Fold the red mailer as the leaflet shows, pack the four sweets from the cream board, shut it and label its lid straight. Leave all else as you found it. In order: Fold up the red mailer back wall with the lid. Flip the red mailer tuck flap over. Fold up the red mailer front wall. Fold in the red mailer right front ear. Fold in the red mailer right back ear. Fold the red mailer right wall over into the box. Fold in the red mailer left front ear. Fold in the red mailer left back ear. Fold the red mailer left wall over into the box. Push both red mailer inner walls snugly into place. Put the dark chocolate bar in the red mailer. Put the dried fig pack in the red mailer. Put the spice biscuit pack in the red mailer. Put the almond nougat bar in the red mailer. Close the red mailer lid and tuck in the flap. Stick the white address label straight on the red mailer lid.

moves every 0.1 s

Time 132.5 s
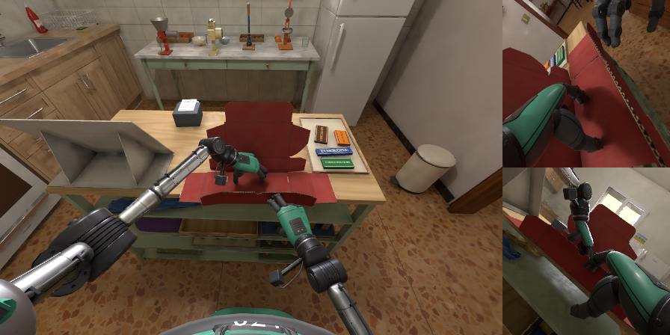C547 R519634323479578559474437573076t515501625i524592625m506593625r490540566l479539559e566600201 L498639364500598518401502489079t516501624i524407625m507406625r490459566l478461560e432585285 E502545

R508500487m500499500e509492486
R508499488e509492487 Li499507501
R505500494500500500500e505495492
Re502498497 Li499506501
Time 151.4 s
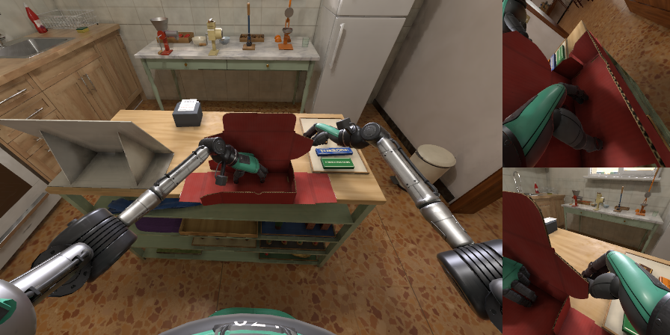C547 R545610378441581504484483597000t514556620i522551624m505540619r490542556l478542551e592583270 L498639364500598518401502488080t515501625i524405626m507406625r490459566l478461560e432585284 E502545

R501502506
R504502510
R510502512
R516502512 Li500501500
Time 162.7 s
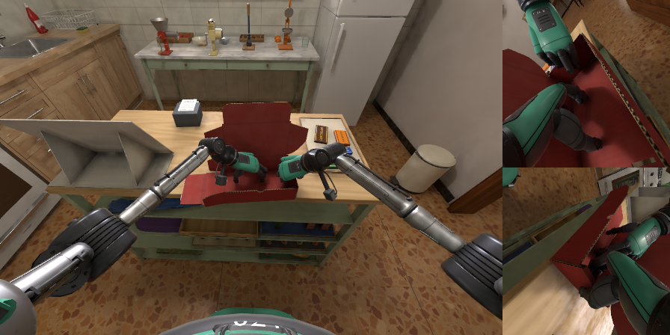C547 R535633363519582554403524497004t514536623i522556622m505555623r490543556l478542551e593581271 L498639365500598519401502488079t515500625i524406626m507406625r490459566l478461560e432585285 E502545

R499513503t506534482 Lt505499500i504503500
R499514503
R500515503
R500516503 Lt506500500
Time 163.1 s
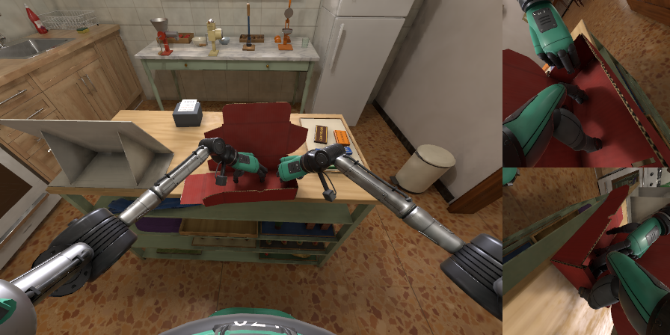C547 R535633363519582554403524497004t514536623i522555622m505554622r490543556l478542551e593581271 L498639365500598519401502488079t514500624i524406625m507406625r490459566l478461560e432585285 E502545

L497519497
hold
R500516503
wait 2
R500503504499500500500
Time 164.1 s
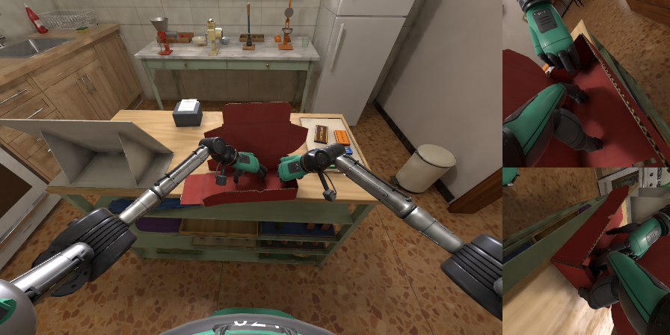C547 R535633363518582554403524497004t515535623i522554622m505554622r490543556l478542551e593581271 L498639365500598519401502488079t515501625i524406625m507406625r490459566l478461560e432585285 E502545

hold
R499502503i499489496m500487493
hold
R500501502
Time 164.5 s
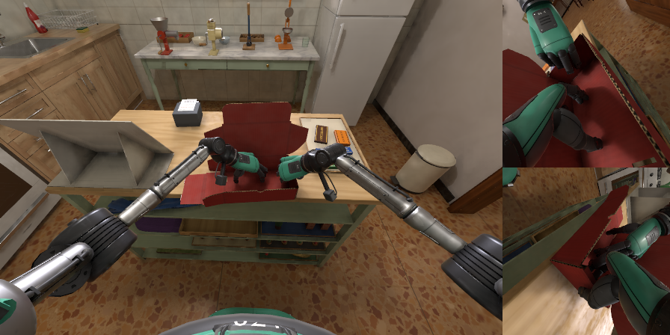C547 R535633363518582554403524497003t515536623i523555622m503553622r490543556l478542551e593581270 L498639364500598519401502488079t515500625i524406626m507406625r490459566l478461560e432585285 E502545

Li502501500
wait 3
Rt502521492i498494497m502492496
Rt500502500i500499500m500499500 Li502501500
Rt500499500i500501500m499501500 L497518497
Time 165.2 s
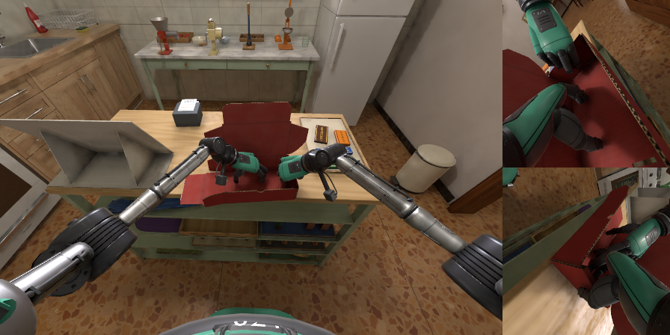C547 R535633362518582554403523497006t515534624i523555623m503554622r490543556l478542551e593581270 L498639364499598518401502488079t515501625i524406625m507406625r490459566l478461560e432585285 E502545

Rt500499499i501502500m499502500 Lt505500500
Rt500499499i500502500m499502500
Rt500498499i500503500m500503500
Rt500493500i500508501m500509501r500499502l500499502 Li501500501
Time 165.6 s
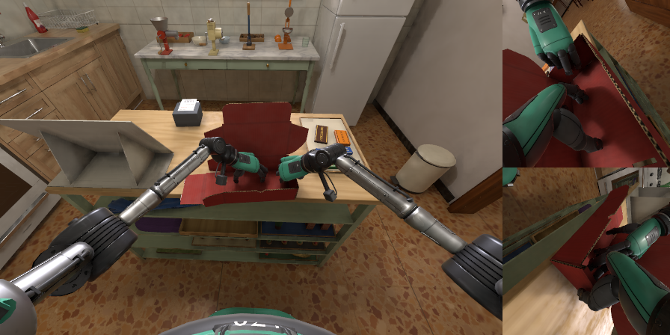C547 R535633362518582554403524497010t515532623i523558623m502556622r490543556l478542551e593581270 L498639364500598518401502488080t515501624i524406625m507406625r490459566l478461560e432585285 E502545

Rt500494501i500511502m501509502r500498505l500499503
Ri500507502m502507502r500499503l501497504
Rt500499501m502504502r500497504l501499505
Ri500499501m503502501r500498504
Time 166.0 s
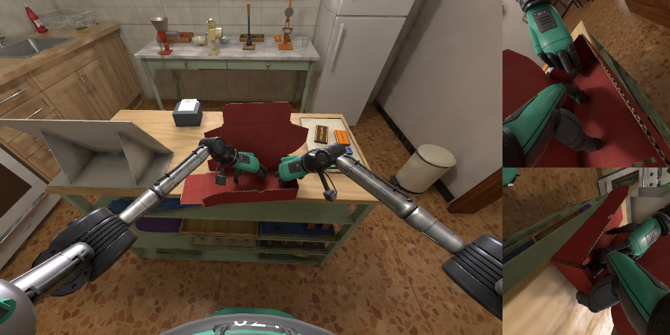C547 R535633363519582554403524497026t515526624i524568625m504566625r490540562l479539557e593581270 L498639364500598518401502488080t515501624i524406626m507406625r490459566l478461560e432585285 E502545

Rl500500503
R500502502498500500500r500500502 Li502500500
R501502502496500501500r500500502l500500501
R502500502491501505500i500501500m500501500 Li502499499
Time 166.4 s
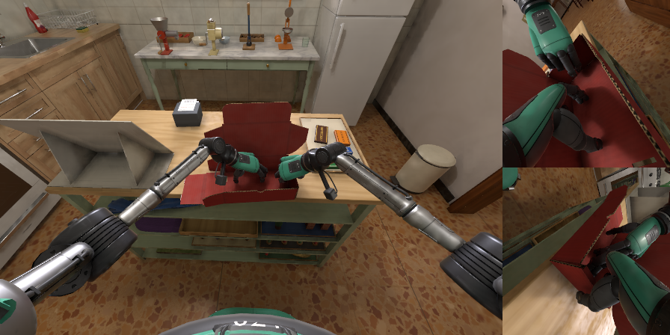C547 R536633362517584551403522496025t515526624i523567625m506567625r490539565l478539559e593581271 L498639364500598518401502488080t515501624i524406626m507406625r490459566l478461560e432585285 E502545

R504497501483502509500r500501501
R505494500477502512500r500501501
R506492501476502513500 Lt505499500
R505493500476502514500 Li501499501
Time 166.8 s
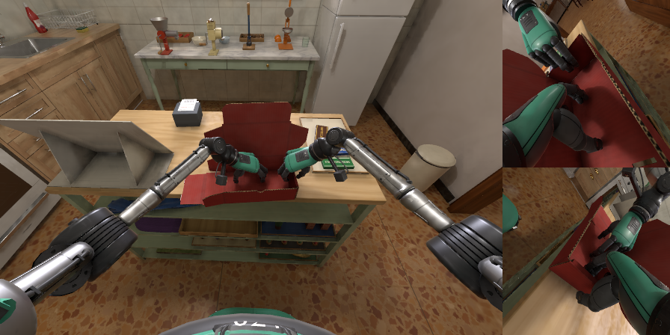C547 R537631361502598521400503495026t515526624i524568625m506568625r490540566l478539559e589578277 L498639364499598518401501488080t515501624i524406625m507406625r490459566l478461560e432585285 E502545

R505494500476502514500
R503498500480501514500
R500505501489500513500 L497518497
R499510501496500511500
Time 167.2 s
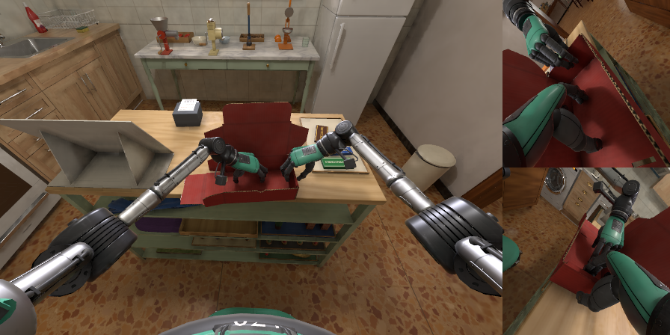C547 R537631359482598499402482498026t515526624i524568625m506568625r490540566l478539559e582575284 L498639364500598518401502489080t515501624i524406625m507406625r490459566l478461560e432585284 E502545

hold
L497517497
Lt505500501
Lt506499501i502500500
R500506501
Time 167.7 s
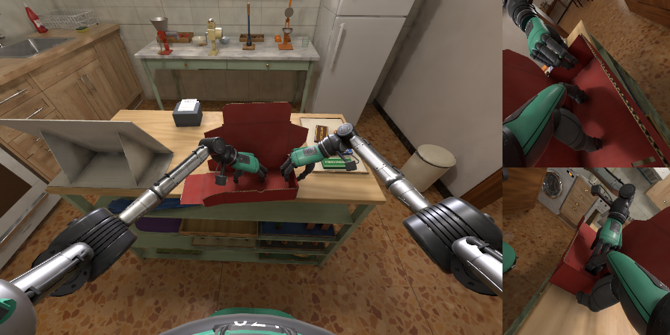C547 R537631359479598499402479498026t515526624i524568625m506568625r490540566l478539559e580576284 L498639364499598518401502488079t515500624i523406625m507406625r490459566l478461560e432585285 E502545

R500509501
R501511501
R501513501498500499500
R501516501r500499502
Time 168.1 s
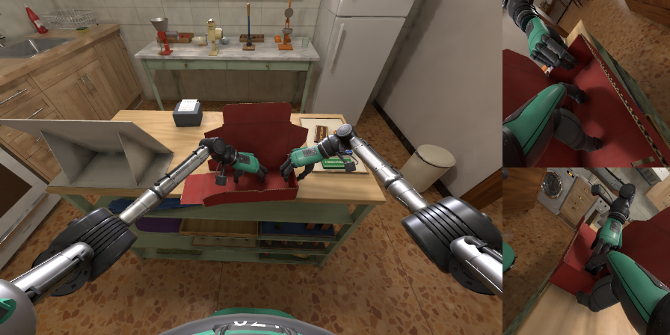C547 R536631360478598500402478497026t515526624i524568625m506568625r490541564l478539559e580576285 L498639365499598519401501488079t514500625i523405625m507406625r490459566l478461560e432585285 E502545

R502518501
R502519501 L498518498t507500501
R503520500r500499504 Li503501501
R503520500 Lt508501500i504501500
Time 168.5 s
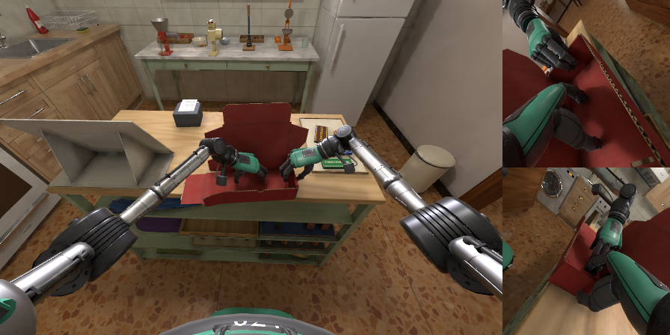C547 R536632361478597502403478497026t515526624i524568625m506568625r490540563l478539559e580576285 L498639365499598519401501488079t514499625i523405626m507406625r490459566l478461560e433585286 E502545

L498519499
Rr501500506
Lt508501500
Li504501501
R503515500t500495500i500505500m500505500r500500507 L497513498t503496500i502507501m500505500
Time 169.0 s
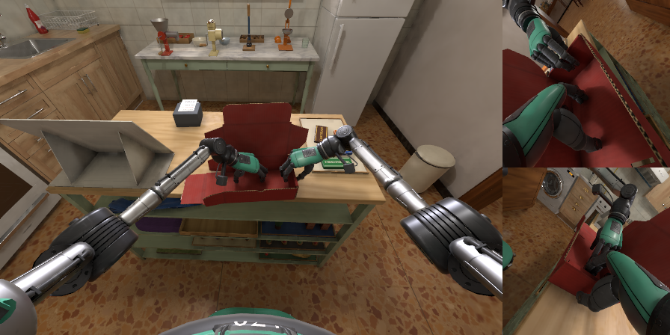C547 R536632361478597502403478497026t515526624i524568625m506568625r491540564l478539559e580576285 L498639365499598519401502488079t514500624i523405625m507406625r490459566l478461560e433585286 E502545

R503505501t500489500i500511500m500511500 L497501499t502490500i501512500m500511500
R499492501495502497500t500484500i500515500m500515500r500499507 L499485499t501489500m500511500
R491478502496505494500t500482500i500517500m500517500 L500467501t500495500i500506500m500505500
R482465501498508491500t500483500i500516500m500516500r499500500 L497457499498494498500t499496500i500503500m500503500
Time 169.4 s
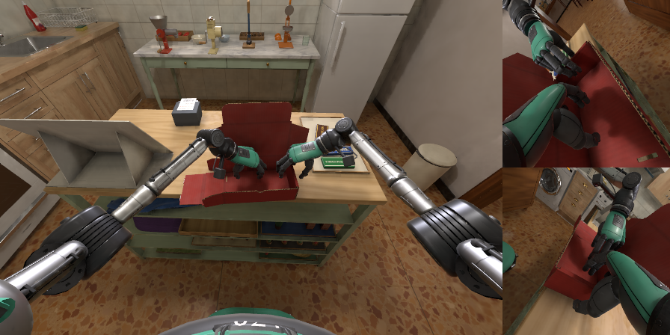C547 R534625359484599499401484502064t515508624i524587626m506586625r491540571l479539559e582576281 L497630362499599517401501487059t515491624i524416625m507417625r490459566l478461560e429584283 E502545

R476461500499511487500m500511500r499500496 L489458493495485496500t500488499i499507500m500506499r500500499l501500499
R472473500499512487500r500501496 L482462488492477494500t500499500i500502500m500501500r500501500l501500500
R471496503499510490500r500500498 L477467487491473493500t500501500
R473519504499506494500r500500499 L472475486492472492500
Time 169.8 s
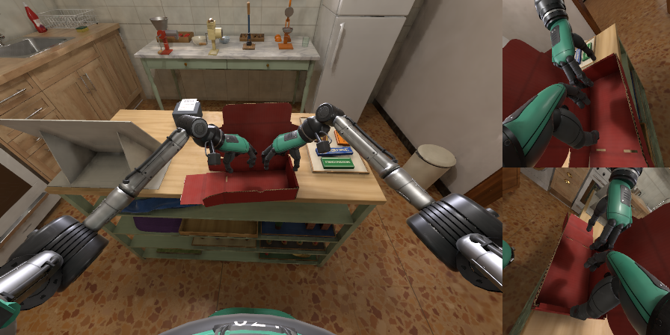C547 R523618360500600498402501517080t515499624i524594626m506594625r490540567l478539559e582574284 L490614358504600507411507454054t515487624i524418625m507418625r490460566l479461560e420584280 E502545

R478532505 L463484482496472492500
R482537503 L455491478499473493500
R485535501501500500500 L451497474501476493500
R489530500 L449501474502477494500
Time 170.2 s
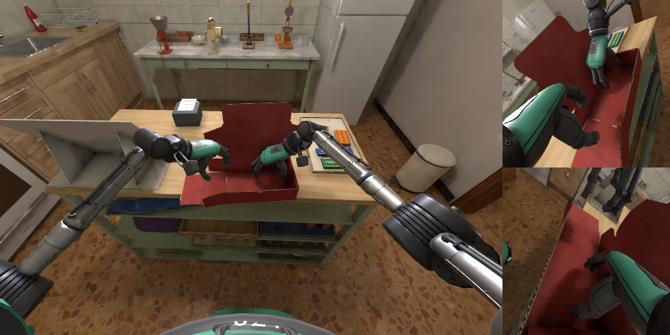C547 R516633362501600498402502518080t515499624i524594626m506594625r490540566l478539559e573577285 L471611348512599509436515425055t515488624i524418625m507418625r490460566l479461560e404587262 E502545

R495523500 L449503474503477494500
R499518500 L454509475503478494500
R501515500 L463522477503479495500e491502444
R501512500 L472530482502481496500e505509452
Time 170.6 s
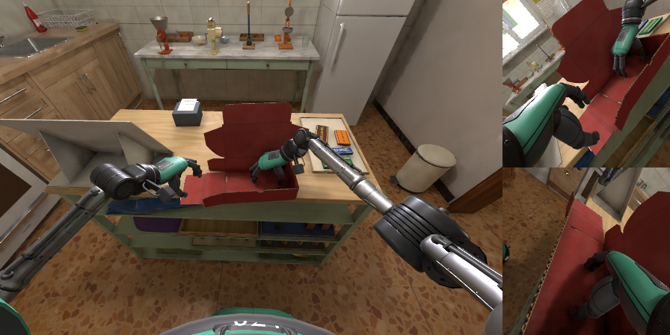C547 R515639362500600499402500518079t515499624i524594626m507593624r490540566l478539559e569578286 L453616339516597519465524409055t515488624i524418625m507418625r490460566l479461560e394586238 E502545

L482530488501486497500
L490523494501492499500
Rm500502502 L496514499500496500500
hold
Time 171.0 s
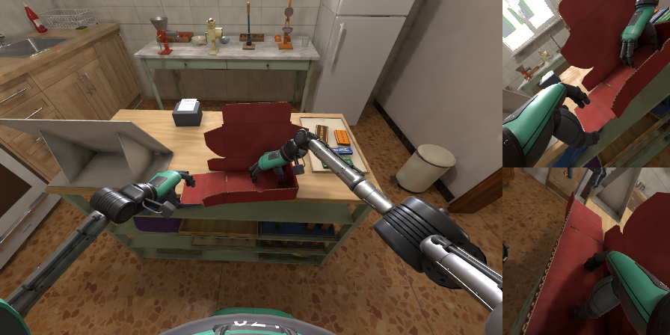C547 R515639363499600500402499518079t515499624i524594626m507593624r490540566l478539559e569578286 L449623336517596522476526406055t515488624i524418625m507418625r490460566l479461560e397589228 E502545

R503510499i500501500m499503502
Rm499504502
hold
Rm499504502
Rm499505502 L500502503
L500502504
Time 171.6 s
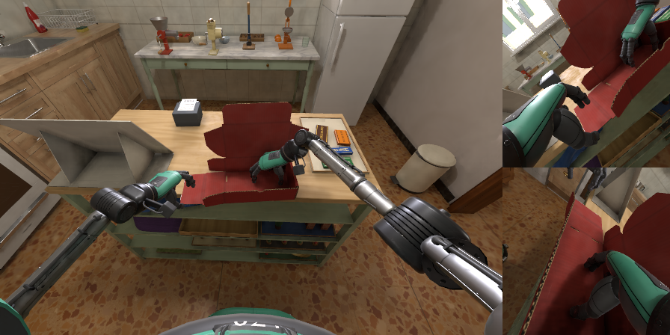C547 R515639363499600500402499518079t515499624i524594626m507593625r490540566l478539559e570578285 L449623336516596522476525406055t515488624i524418625m507418625r490460566l479461560e398589228 E502545

hold
Rm499506502
hold
Rm498506502
R502512499m498506502
R502513499m498507502
R502514499
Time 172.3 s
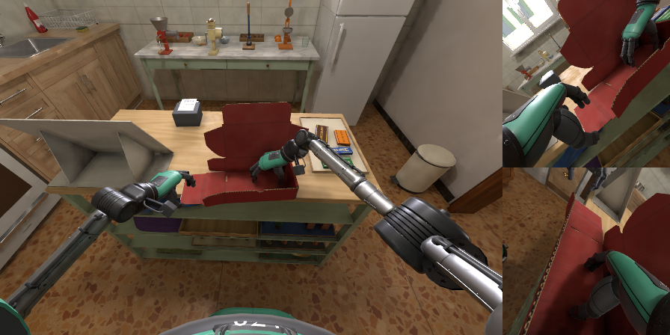C547 R515639363499600500402499518079t515499624i524594626m506593625r490540566l478539559e570578286 L449624337516596522476525406055t515488624i524418625m507418625r490460566l479461560e398589229 E502545

R502515499
hold
Rm498508502
Rm498509502
Rt501501501
L500501502
Rm499510502 L501508494502500500500
Rt501501500 L502517485504499500500
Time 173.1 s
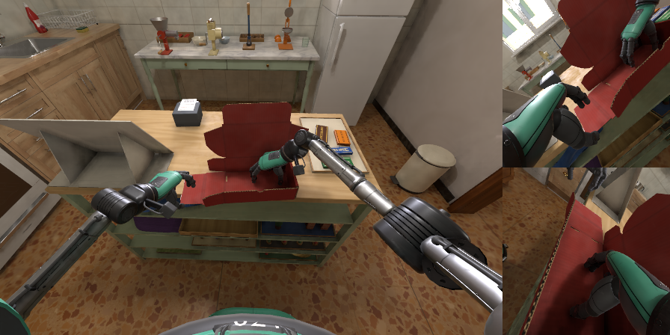C547 R515639363499600500402499518079t515499625i524594626m506592625r490540566l478539559e569578286 L449625336516596523476527407055t515488624i524418625m507418625r490460566l479461560e398589227 E502545

Rm499504501 L504525475507499500500
Rt500505500i500497500m500499500r500501498l500500499 L507529470508499500500
Rt500510501i500495500m500496500r500500497l501500497 L514526478506499500500
R503515499t500509501m500498501r500500497 L521519493503500500500
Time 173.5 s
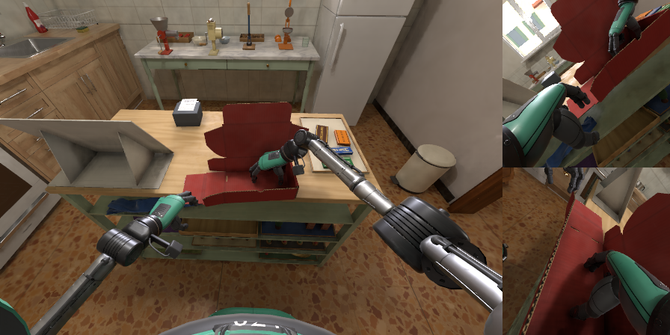C547 R515639363499600500402499518079t515498624i524593625m507592624r490540565l479539558e569578286 L453635325516593533477536410055t515488624i524418625m507418625r490460566l479461560e406590211 E502545

Rt500507501i500497501m500499501r500500497l501501498 L524512503
Rt500506500i500498500m500500501r500500497l500500498 L522508506
Rt500505500i500499500m499501501l500501498 L513506512499500499500
Rt500504500r500501498l500500499 L505504520499502496500
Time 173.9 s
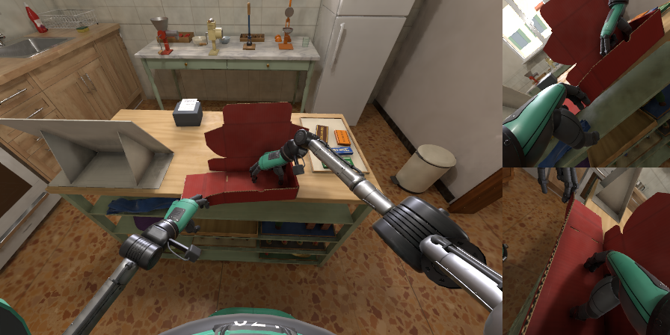C547 R515639363499600500402499518079t515498624i524593625m507591624r490540561l479540555e569578286 L460639327516593534478537410053t515488624i524418625m504421625r490460566l479461560e413595212 E502545

R503515499r500501500l500500501 L501502526498503495500
Rt501504501m500502501r500501501 L501501529496503495500m502496500
Rt501503501i500500501r500500502l500500502 L504500529491503496500m503497500
R503516498r500500502 L508498529487504496500
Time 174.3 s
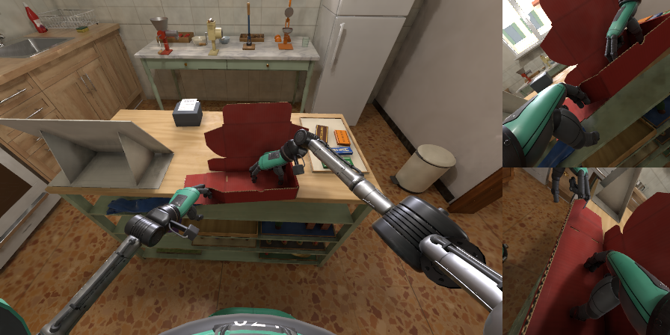C547 R515639363499600500402499518079t515498624i524594625m507592624r490541562l478540556e569578286 L461639337524593528477533408055t515488624i524418625m506417625r490460566l479461560e408596226 E502545

Rl501499502 L512496527485503496500
R503516498r500500501 L515495523483502498500m500501500
Rt500502500r500500501 L519495518483501500500m499501500
L521495515483500501500
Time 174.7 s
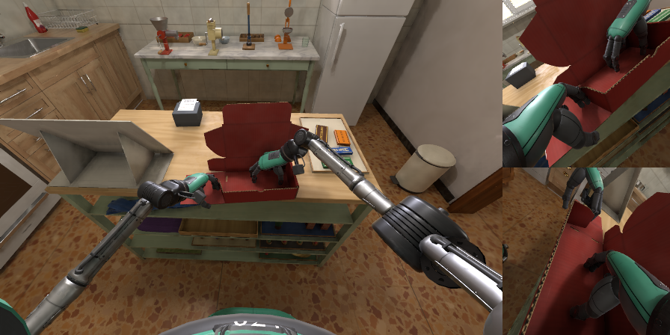C547 R515639363499600500402499518079t515499624i524593626m507592624r490541564l479539558e569578286 L468637345528596505475512404055t515488624i524419625m507417625r490460566l479461560e409596244 E502545

L523496510483499503500m499501500
L525497505485498506500
Rr500500501l500500501 L526498499488497508500
L526499495490496509500
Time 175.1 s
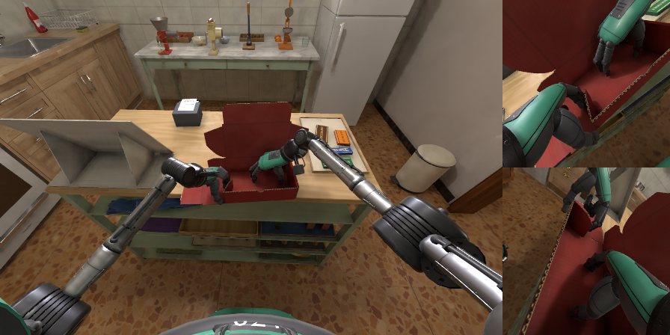C547 R515639363499600500402499518079t515498624i524593626m507592624r490541564l479539558e569578286 L478635345521597485478489403054t515488624i524419625m506418625r490460566l479461560e419597258 E502545

L523499492492496509500
L519499491494496508500
L512500495497497505500i500499501
L505501499
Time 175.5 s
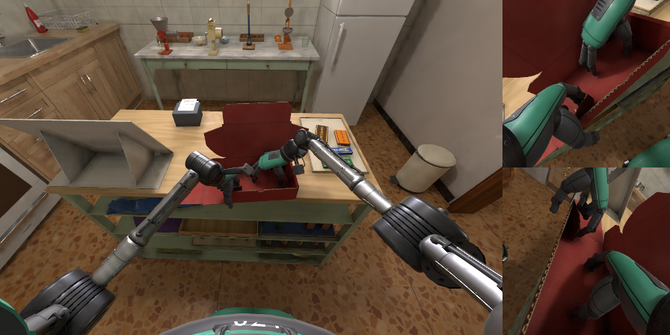C547 R515639363499600500402499518079t515499624i524593626m507592624r490541565l479539559e569578286 L485634341511597477486479403055t515488624i524417625m506418625r490460566l479461560e426598262 E502545

hold
Li500501500
hold
L500501502
Li500501499
Li500502499
hold
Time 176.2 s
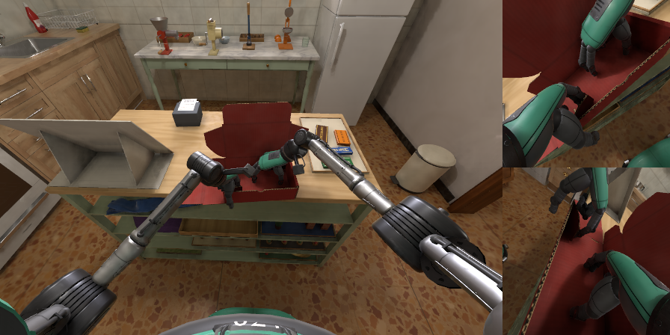C547 R515639363499600500402499518079t515498624i524593626m507592624r490541565l479539559e569578286 L485634341511597477486479403055t515488624i524418625m506418625r490460566l479461560e426598262 E502545

hold
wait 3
L493502507501502497500t500496500m500504500
L486502511503504494500t500490500i500500501m500510500
L480502512506504492500t500488500m500512500
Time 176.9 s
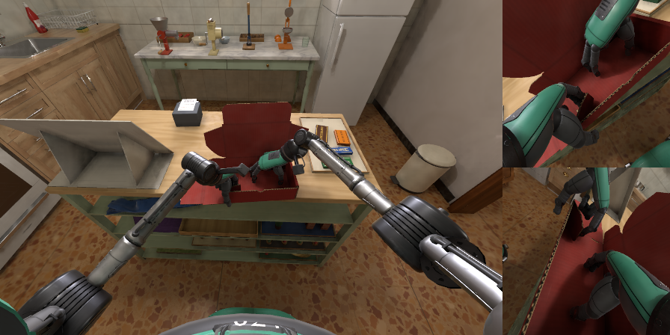C547 R515639363499600500402499518079t515499624i524594626m507592624r490541565l479539559e569578286 L482635343514597479482482403049t515484624i524418625m506422625r490460566l479461560e423598261 E502545

L477502511508504492500t500489500m500511500
L473502507510504492500t501493499i500507499m500502499r500499499l500500499
L468500505511503492500t501478494i499515498m500506497r500500497l500500498
L464494500508501494500t504464485i498525495m499516493r500500497l500500497
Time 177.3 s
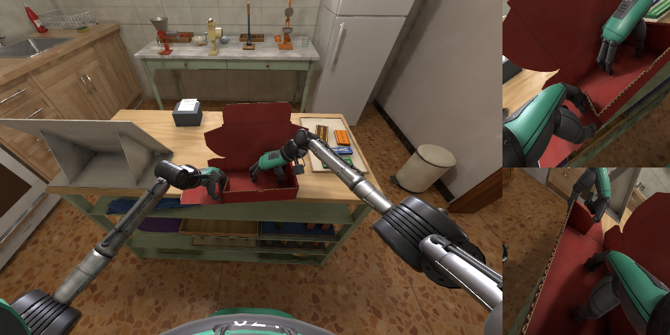C547 R515639363499600500402499518079t515499624i524594626m507592624r490541565l479539559e569578286 L472635346525596492476498403026t516470623i523425625m506432624r490460565l479461559e413597253 E502545

L463486500504499496500t504467485i498522495m499518493r500500497
L466479513502496496500t498516505i501497501m501496503r500500502l500500502
L470476528502494495500t497523510i501494503m501490506
L473476537503493494500t497525509i501495503m501488506r500500502l500500502
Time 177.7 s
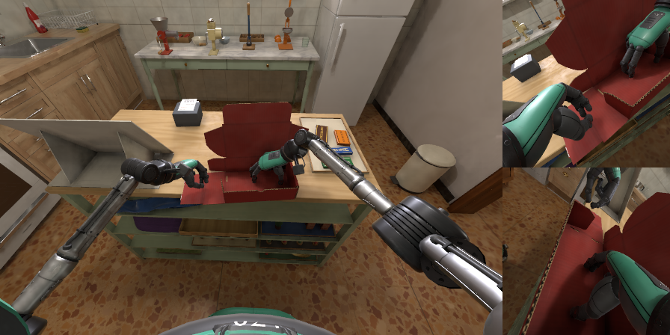C547 R515639363499600500402499518079t515499624i524594626m507592624r490541565l479539559e569578286 L458626351532595499480505402012t516463622i523434624m506438624r490460565l479461559e406593251 E502545

L476480540502493494500r500500501l500500501
L485494541500493495500m500498500
L495510541499494496500t500501500
L502521539497495498500
